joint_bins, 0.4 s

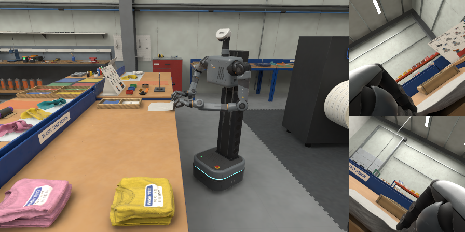R joints -42 64 -26 121 -86 -56 137, 372 -316 36, 74 -14 -66, 63 -18 75, 0, tips 15 34 126, 24 48 124, 6 48 125, -13 47 121. L joints -3 11 -47 99 -32 -3 41, 481 -119 36, 51 -56 -65, -49 43 -76, 0, tips 16 -41 124, 24 -51 125, 6 -48 125, -13 -48 121. Torso joints 649. Base. Camera 1473 1351 606, -52 -78 -35, -83 56 1

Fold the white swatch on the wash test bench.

135 148 144 136 155 157 126 0 128 130 127 129 127 128 128 128 128 128 128 128 136 131 125 144 133 90 136 0 128 128 128 128 128 128 128 128 128 128 128 128 128 128 128 128
